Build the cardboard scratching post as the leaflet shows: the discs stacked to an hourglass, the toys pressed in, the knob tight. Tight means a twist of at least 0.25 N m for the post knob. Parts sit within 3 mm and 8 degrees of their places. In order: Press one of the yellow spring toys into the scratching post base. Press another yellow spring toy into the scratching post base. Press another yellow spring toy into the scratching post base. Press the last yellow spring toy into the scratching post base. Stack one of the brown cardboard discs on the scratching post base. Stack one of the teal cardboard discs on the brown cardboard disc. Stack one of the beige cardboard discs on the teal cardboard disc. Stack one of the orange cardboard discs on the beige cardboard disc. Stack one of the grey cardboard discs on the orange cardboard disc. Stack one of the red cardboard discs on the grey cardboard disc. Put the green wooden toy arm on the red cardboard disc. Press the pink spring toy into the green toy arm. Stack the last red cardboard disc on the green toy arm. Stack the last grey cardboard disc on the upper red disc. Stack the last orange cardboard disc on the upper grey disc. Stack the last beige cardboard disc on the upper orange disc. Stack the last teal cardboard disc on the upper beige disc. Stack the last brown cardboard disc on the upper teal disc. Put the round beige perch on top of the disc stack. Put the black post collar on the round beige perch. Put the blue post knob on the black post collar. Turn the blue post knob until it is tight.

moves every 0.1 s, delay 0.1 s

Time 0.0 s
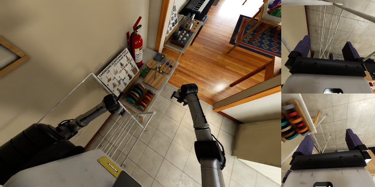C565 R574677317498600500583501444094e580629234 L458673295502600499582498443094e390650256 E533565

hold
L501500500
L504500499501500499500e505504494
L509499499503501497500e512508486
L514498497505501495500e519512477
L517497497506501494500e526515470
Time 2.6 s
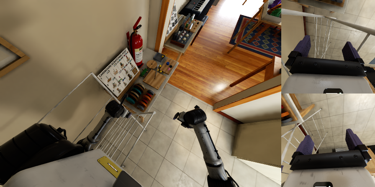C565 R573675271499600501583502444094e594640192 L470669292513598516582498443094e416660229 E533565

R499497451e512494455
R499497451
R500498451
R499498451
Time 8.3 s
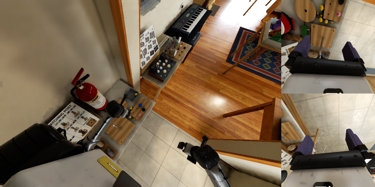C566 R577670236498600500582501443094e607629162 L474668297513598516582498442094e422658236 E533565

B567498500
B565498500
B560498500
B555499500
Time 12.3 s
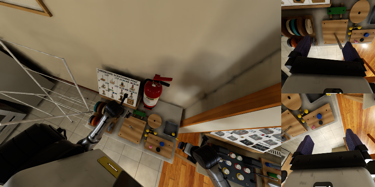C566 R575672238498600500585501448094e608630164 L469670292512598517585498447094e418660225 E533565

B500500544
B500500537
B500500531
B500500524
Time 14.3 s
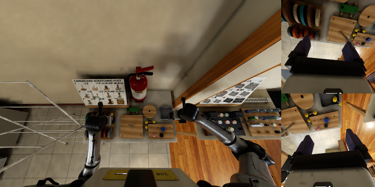C569 R560668271499600499600501497094e625626221 L440665266503598520600498496094e429656184 E500569

hold
hold
L486504514502500500500
L473508527504500500500
L466510533505500500500
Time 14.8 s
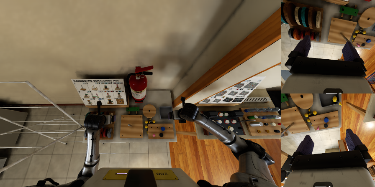C569 R559668271499600499600501497094e625626221 L433667274503597524600498496094e426656187 E500569

L467511532505500500500
L467511530505500500500
L467509531505499500500
L467509530505499500500
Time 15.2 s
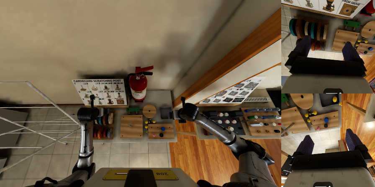C569 R559668271499600499600501497094e625626221 L421672285503595530600498496094e419656195 E500569

L468510529505500500500
L468510529505500501500
L468510530505500501500
L468510531505500500500
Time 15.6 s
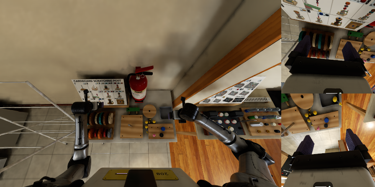C569 R559668271499600499600501497094e625626221 L405677300502593537600499496094e413655203 E500569

L469509529504500500500
L480505518503499500500
L493502506
hold
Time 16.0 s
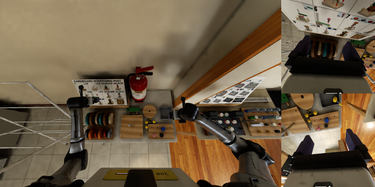C569 R559668271499600499600501497094e625626221 L398678306502591541600499497094e409654208 E500569

hold
R495503500498506502500 L502498495499500501500
R490506498495513505500 L504497489498500500500
R488507497494515506500 L504497486497500500500
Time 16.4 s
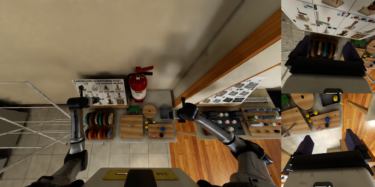C569 R557669271495600496599504488094e623628221 L399678304502592539600499497094e409654207 E500569

R488506497494515506500 L504497486497500500500
R489506498494515506500 L505498487497500500500
R489506497494515506500 L505498486497500500500
R488506497494515506500 L505497486497501500500
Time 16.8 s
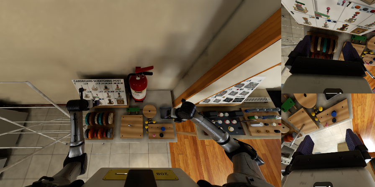C569 R553672270484598489593511465094e619633218 L401677298502594535600499497094e409654203 E500569

R488506498494515506500 L505497486497500500500e503501492
R488506498494516506500 L504497486497500500500
R489506498494516505500 L504497486497500500500
R488506498495515506500 L504497486497500500500
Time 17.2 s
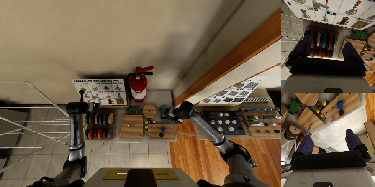C569 R548674269473595485581514443094e615637215 L403675292502595531600499497094e410654199 E500569

R488506498495515506500 L504497486497500500500
R489506498494515506500 L505497486497500500500
R488506498494515506500 L504498486497500500500
R488505498494515505500 L504498486497500500500
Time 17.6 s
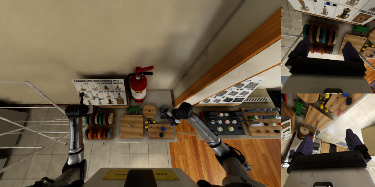C569 R542677268461591485565515426094e611641210 L405674286502596527600499497094e410654195 E500569

R488506498494515505500 L504497486497500500500
R488506499495515506500 L505496486497500500500
R488506499495515506500 L504496486497500500500
R488506499494515506500 L504497486497500500500
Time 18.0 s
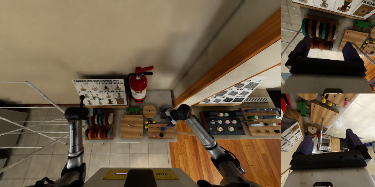C569 R537680267451586487545513412094e606644205 L407672280501597523600499497094e410653191 E500569

R488506499494515506500 L503498486497500500500
R489506499494515506500 L504497486497500500500
R489505499495515506500 L504497486497500500500
R489506499495515505500 L504496487497500500500
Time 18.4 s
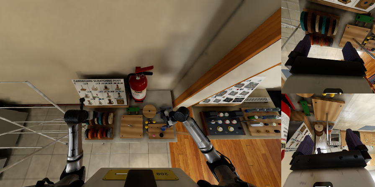C569 R532682266441580492523508403094e600647199 L408671274501598519600499497094e410653188 E500569

R489506499494515505500 L504497486497500500500
R489506500494515506500 L503496486497500500500
R489506500495514506500 L503497487497500499500
R493504500497509504500 L502498493
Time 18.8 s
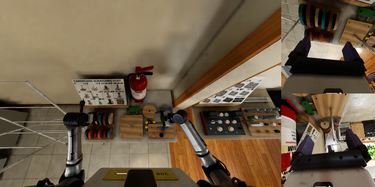C569 R527685266433575499501500400094e593650193 L410669268502599515600499497094e410652184 E500569

R498501500 L501500498499500500500
hold
hold
hold
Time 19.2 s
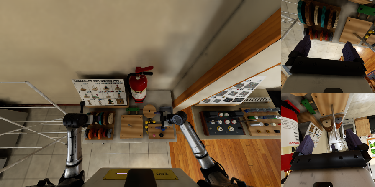C569 R527685266432574501498499400094e593650192 L410669268502599514600499497094e410652184 E500569

R500504500e499504500 L500504500e503505500
R500511500e499511500 L500510500e503511500
R500518500e499518500 L500518500e501518500
R500523500e500521500 L500523500e500521499
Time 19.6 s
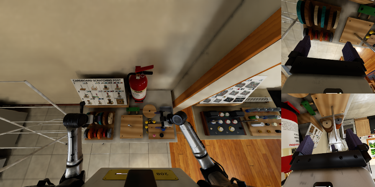C569 R526691266432574501499500400094e592656192 L409675268502599514600499498094e411657184 E500569

R500526500e499522500 L500526500e501521498
R500524500e500521500 L500524500e501521499
R500522500e500521500 L500522500e501521499
R500520500e500521500 L500521500e500521500
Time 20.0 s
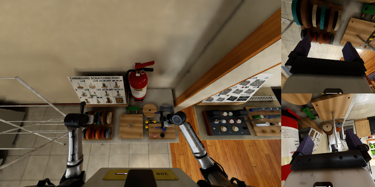C569 R530692267432574500499500400094e596655193 L413676267502599514600499498094e416657183 E500569

R500521500e500521500 L500521500e500521500
R500520500e500521500 L500520500e499521500
R500520500e500521500 L500520500e500521500
R500520500e500521500 L500520500e500521500
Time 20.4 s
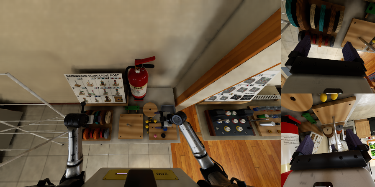C569 R530690266432574500499500400094e596653192 L413674266502599514600499498094e415655182 E500569

R500519500e500521500 L500519500e500521501
R500514500e501520501 L500514500e499521502
R500507500 L500507500
hold
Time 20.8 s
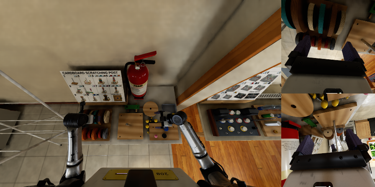C569 R530688268432574500500500400094e597653195 L413673268501599514600499499094e416655184 E500569

hold
L500501500
hold
R500501500500500499460
R500510501500500498460
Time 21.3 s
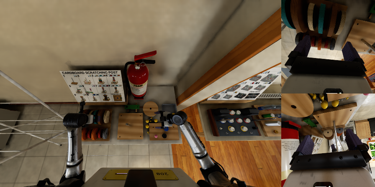C569 R530688268433574500500500400094e596652195 L413672268501599514600499499094e416654184 E500569

R501522503500500497460
R502528504500501496460
R502529503500501496464
R501529502500500496500
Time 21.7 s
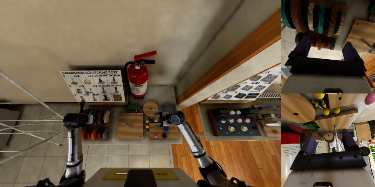C569 R531697269436577500499499400066e594653196 L413672268501599514600499499094e416654184 E500569

R500529501500500496500
R501528501500500496500
R502527501500500496500
R502518501500500497500
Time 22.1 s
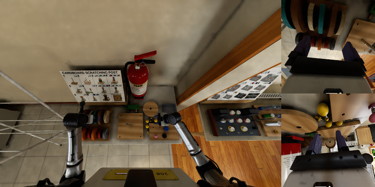C569 R531709270441580500499499400044e591655197 L413672268501599514600499499094e416654184 E500569

hold
R500501500
hold
hold
R500502500
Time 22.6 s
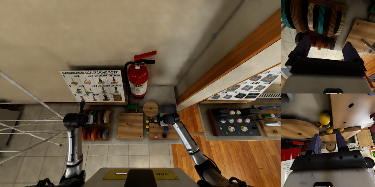C569 R531712270442582500499499400044e591655198 L413672268501599514600499499094e416654184 E500569

R500504501
R500505501
R500505501
R500506500
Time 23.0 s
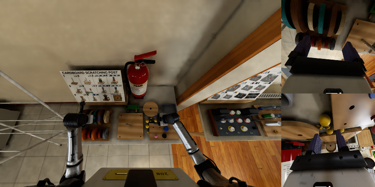C569 R531714270442582500499499400044e590655198 L413672268501599514600499499094e416654184 E500569

R500506500
R500506500
R500506501
R500506501
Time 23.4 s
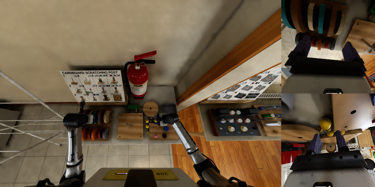C569 R531716270442582500499499400044e589655199 L413672268501599514600499499094e416654184 E500569

R500506501
R500505501
R500505501
hold
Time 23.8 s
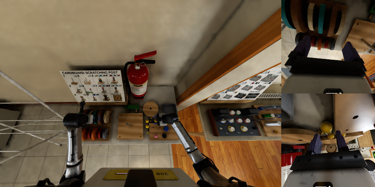C569 R531719271442582500499499400044e589656199 L413672268501599514600499499094e416654184 E500569

R500502500
hold
hold
R500501500
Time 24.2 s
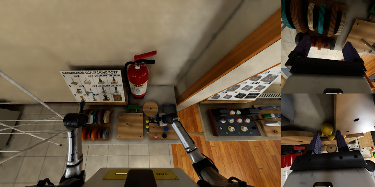C569 R531720271442582500499499400044e589656199 L413672268501599514600499499094e416654184 E500569

hold
R500501500
R500501500
R500502500
R500500500
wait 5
R499500500501500500497
hold
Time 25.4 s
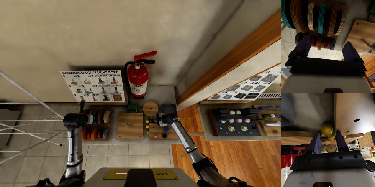C569 R531720271442582500499499400044e588656199 L413672268501599514600499499094e416654184 E500569

hold
R499500500500500500496
R500500500500500500508
R500500501500500500497
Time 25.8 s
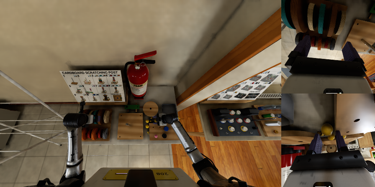C569 R531720271442582500499500400040e588656199 L413672268501599514600499499094e416654184 E500569

hold
R500500500
hold
R500500500500500500497
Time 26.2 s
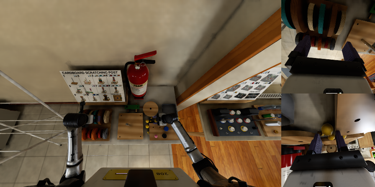C569 R531720271442582500499500400037e588656199 L413672268501599514600499499094e416654184 E500569

R500500500
R500500500500500500497
hold
R500500500500500500497
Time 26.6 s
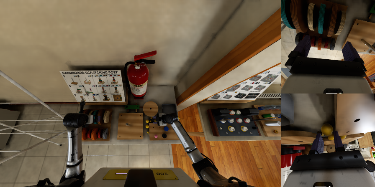C569 R531720271442582500499500400032e588656199 L413672268501599514600499499094e416654184 E500569

hold
R500500500500500500497
hold
hold
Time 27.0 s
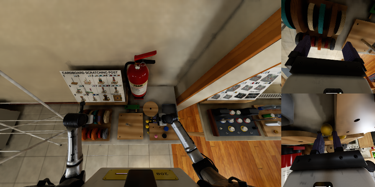C569 R531720271442582500499500400027e588656199 L413672268501599514600499499094e416654184 E500569

R500500500500500500497
hold
hold
R499502499500500500497
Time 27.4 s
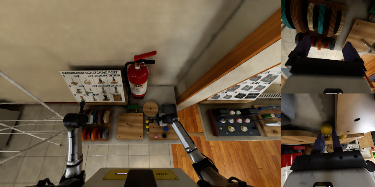C569 R531720271442582500499500400024e588656199 L413672268501599514600499499094e416654184 E500569

hold
R499501499500500500496
R499501499500500500508
hold
hold
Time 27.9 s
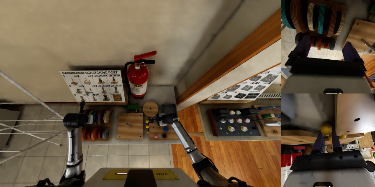C569 R531720271442582501499500400024e588656199 L413672268502599514600499499094e416654184 E500569

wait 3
R501502501
R502502502
R504501503
R505501504
R505502505
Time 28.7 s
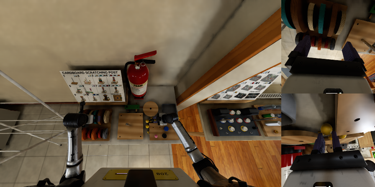C569 R532719272442582500499500400023e589656200 L413672268501599514600499499094e416654184 E500569

R504502504500500500508
R503502504
R503502504
R503502504
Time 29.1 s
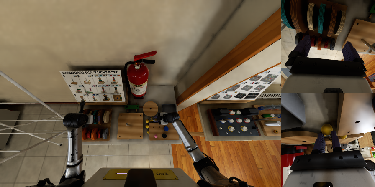C569 R534720273442582500499500400022e590656201 L413672268501599514600499499094e416654184 E500569

R503502503500500500515
hold
R499500500500500500500
hold
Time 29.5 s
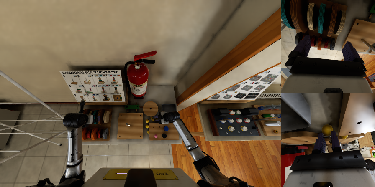C569 R535719274442582500499499400021e590656202 L413672268502599514600499499094e416654184 E500569

R498500499500500500503
R500500500500500500497
R500500500500500500497
hold
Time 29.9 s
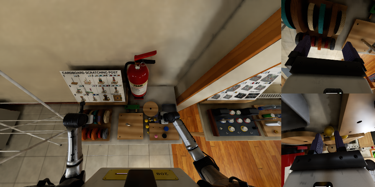C569 R535719274442582499499499400033e590656202 L413672268501599514600499499094e416654184 E500569

R500500500500500500497
R500500500500500500497
R501500500500500500497
hold
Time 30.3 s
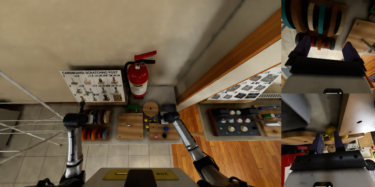C569 R535719274442582499499499400033e590656202 L413672268501599514600499499094e416654184 E500569

R500500500
R500500500500500500497
R498500499500500500512
R495500498
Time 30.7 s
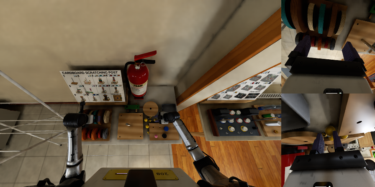C569 R535719274442582499499499400030e590656202 L413672268501599514600499499094e416654184 E500569

R491499497501500500500
R491499497
R493499498
R496499499
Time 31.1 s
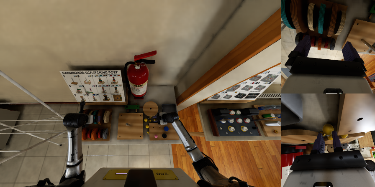C569 R531719273442582500499500400034e588656200 L413672268501599514600499499094e416654184 E500569

hold
hold
hold
hold
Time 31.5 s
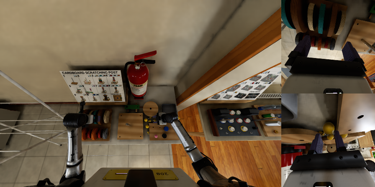C569 R531719272442582500499500400037e588656200 L413672268501599514600499499094e416654184 E500569

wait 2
R501502501
R501503501500499501500
R500503501
R500504501
R500500500
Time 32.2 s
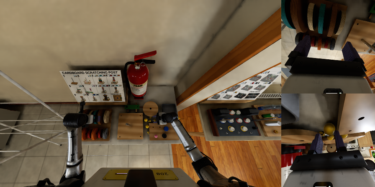C569 R531720273441581499500499400037e588656201 L413672268501599514600499499094e416654184 E500569

R500499501
hold
hold
hold
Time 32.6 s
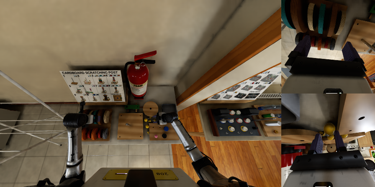C569 R531719273441581500500500400037e588656201 L413672268501599514600499499094e416654184 E500569

hold
R499498500
R498496500
R498495499500501499500
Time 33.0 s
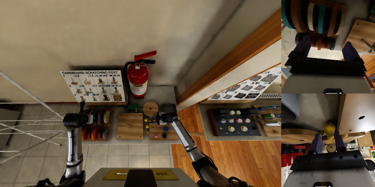C569 R531718273442581500500500400037e588656201 L413672268501599514600499499094e416654184 E500569

R497495499
R493497497
R488500496
R485500496
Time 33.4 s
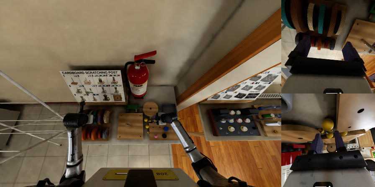C569 R528717272442582500499500400037e587656200 L413672268502599514600499499094e416654184 E500569

R485500496
R491500498
R497500499
hold
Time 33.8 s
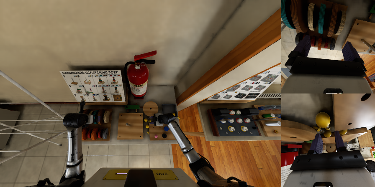C569 R524717270442582500499500400037e584657199 L413672268501599514600499499094e416654184 E500569

hold
R500500500500500500481
hold
R500501500
R500502500
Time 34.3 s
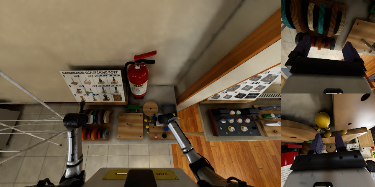C569 R524718270442582500499500400035e584657199 L413672268501599514600499499094e416654184 E500569

R499502501500499501500
R499502501
R500504500
R500505500
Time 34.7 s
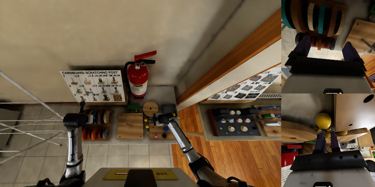C569 R524719271441581500500500400018e584657200 L413672268501599514600499499094e416654184 E500569

R500505500
R500504501
R500504501
R500504500
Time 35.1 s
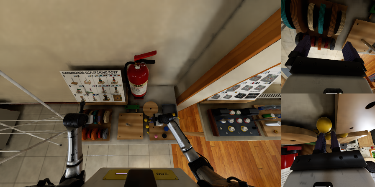C569 R524721271442581500500500400018e583657200 L413672268501599514600499499094e416654184 E500569

R500505499
R500505499
R500505500
R500505500
